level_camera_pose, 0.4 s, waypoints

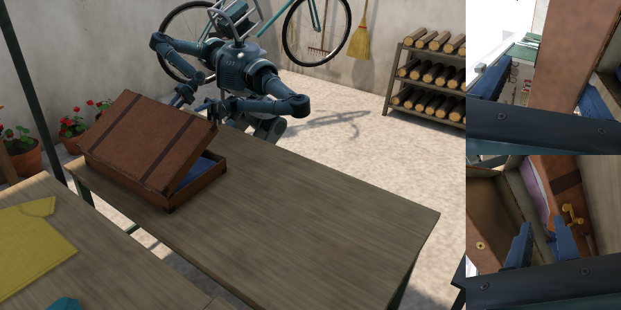R -324 861 1695, -64 49 -59, 40 87 28, 27. L -159 748 1363, -66 -7 -75, -4 100 -6, 77. Base. Camera 1013, -1 56 83, 100 2 0
R419715674436549441540587528027 L460687591434493425496600494077 B500500500

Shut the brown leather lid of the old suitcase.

R423717665435537434530593523030 L463697594431498428499600499080
